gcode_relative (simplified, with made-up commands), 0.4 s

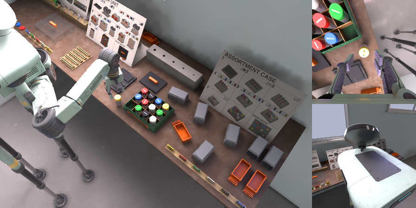R 439 -285 107, 0 0 -100, -93 36 0, 56. Base. Camera 11 -953 1143, 41 38 -83, 68 -74 0

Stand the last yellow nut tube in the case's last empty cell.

G91 G1 X-1.3 Y0.0 Z-36.2 A0.0 B0.0 C0.0 S25.7
